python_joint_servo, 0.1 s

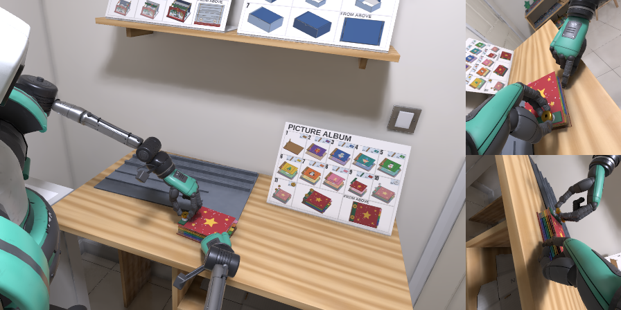R joints 43 18 -67 84 56 -34 -46, 477 123 0, 40 20 -90, 0 98 22, 0, tips 33 78 94, 29 110 121, 6 40 64, -10 37 59, -22 37 54. L joints 68 83 -89 117 72 -31 4, 434 280 68, 3 1 -100, -82 57 -2, 14, tips 16 -32 124, 24 -62 125, 6 -61 125, -10 -41 58, -21 -40 53. Torso joints 298. Base. Camera 171 -475 679, 42 78 -45, 89 -44 8
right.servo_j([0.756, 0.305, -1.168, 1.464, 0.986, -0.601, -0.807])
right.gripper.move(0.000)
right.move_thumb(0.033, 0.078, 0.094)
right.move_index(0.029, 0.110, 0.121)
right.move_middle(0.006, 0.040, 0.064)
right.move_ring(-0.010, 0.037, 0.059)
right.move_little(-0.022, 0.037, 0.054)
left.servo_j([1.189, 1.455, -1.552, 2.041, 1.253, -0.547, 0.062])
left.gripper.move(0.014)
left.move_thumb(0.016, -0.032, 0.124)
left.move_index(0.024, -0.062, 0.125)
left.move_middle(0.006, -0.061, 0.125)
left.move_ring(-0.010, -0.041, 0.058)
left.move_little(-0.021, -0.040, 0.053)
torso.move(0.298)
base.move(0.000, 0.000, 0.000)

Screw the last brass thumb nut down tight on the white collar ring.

right.servo_j([0.757, 0.302, -1.168, 1.460, 0.983, -0.603, -0.805])
right.move_index(0.029, 0.109, 0.121)
right.move_little(-0.022, 0.037, 0.055)
left.servo_j([1.192, 1.418, -1.529, 1.917, 1.720, -0.606, -0.576])
left.gripper.move(0.000)
left.move_thumb(0.017, -0.052, 0.117)
left.move_index(0.022, -0.052, 0.122)
left.move_middle(0.006, -0.052, 0.121)
left.move_little(-0.021, -0.040, 0.052)
